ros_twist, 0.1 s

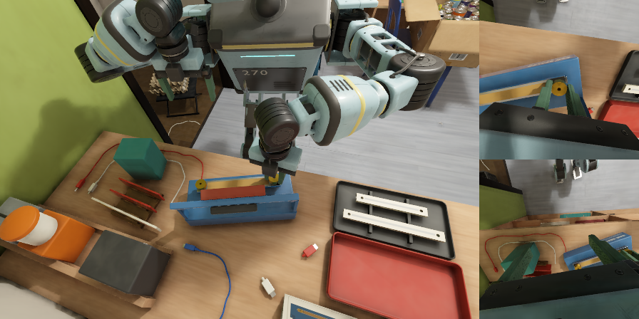R 389 -189 235, 0 0 -100, 0 100 0, 110. L 549 46 101, 0 0 -100, 26 96 0, 27. Camera 841 56 624, -54 -17 -82, -14 98 -11

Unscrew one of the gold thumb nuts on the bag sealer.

right_twist: {linear: {x: 0.000, y: 0.000, z: 0.000}, angular: {x: 0.00, y: 0.00, z: 0.00}}
right_gripper: {position: 0.110}
left_twist: {linear: {x: 0.006, y: 0.003, z: 0.000}, angular: {x: -0.04, y: 0.02, z: 1.87}}
left_gripper: {position: 0.017}
